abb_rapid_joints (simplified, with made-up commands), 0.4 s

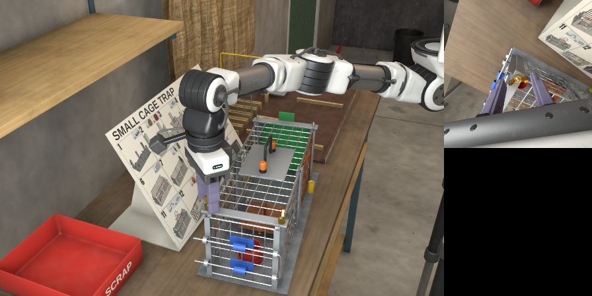R joints -37 104 -88 41 -82 102 -147, 592 578 181, 0 0 -100, 72 -69 0, 43. Torso joints 575. Base. Camera 258 1240 732, 36 -78 -51, -91 -40 -2
MoveAbsJ [-37.2,104.3,-88.1,41.5,-81.6,102.0,-146.5], v10, fine, tool0;
g_MoveTo 42.7;
Set_torso [574.7];
Set_base [0.0,0.0,0.0];

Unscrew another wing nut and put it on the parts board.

MoveAbsJ [-37.8,104.5,-88.9,40.3,-81.3,101.7,-126.3], v20, fine, tool0;
